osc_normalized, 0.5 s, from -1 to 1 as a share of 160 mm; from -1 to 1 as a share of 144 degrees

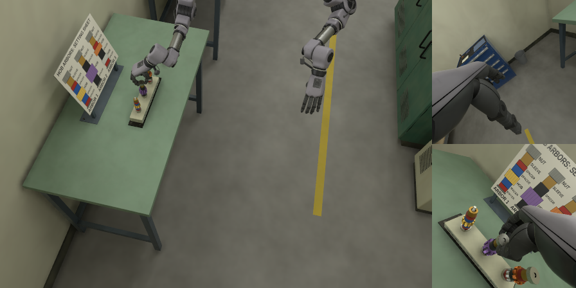R 399 -393 160, 0 0 -100, 32 -95 1, 22, tips 14 28 124, 22 65 125, 5 65 125, -11 40 63, -27 37 57. L 408 432 305, 0 0 -100, -100 0 0, 96, tips 15 12 123, 26 -105 124, 5 -106 125, -16 -106 122, -40 -102 103. Base. Camera 1511 223 1677, -49 -9 -87, -23 97 3

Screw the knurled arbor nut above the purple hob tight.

[-0.001, -0.004, -0.003, 0.002, -0.002, -0.149, 0.86, 0.022, 0.067, -0.037, -0.001, -0.037, -0.016, 0.000, -0.031, -0.014, -0.001, 0.003, -0.026, -0.001, 0.005, -0.016, 0.000, 0.000, 0.000, 0.000, 0.000, 0.000, -1.00, 0.000, 0.000, 0.000, 0.000, 0.000, 0.000, 0.000, 0.000, 0.000, 0.000, 0.000, 0.000, 0.000, 0.000, 0.000, 0.000, 0.000, 0.000]
